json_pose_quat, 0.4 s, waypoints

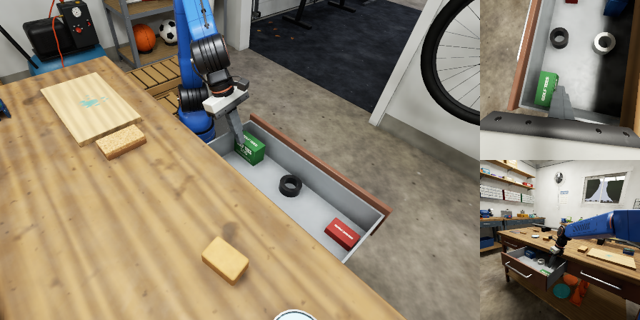R 807 -252 104, 32 15 -94, 5 -99 -14, 0. Camera 1265 -701 691, -49 48 -73, 67 74 4
{"arm": {"position": [0.807, -0.252, 0.104], "rotation": [0.072, -0.984, -0.011, -0.162], "gripper": 0.000}}

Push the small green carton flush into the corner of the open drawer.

{"arm": {"position": [0.807, -0.252, 0.087], "rotation": [0.072, -0.984, -0.012, -0.162]}}
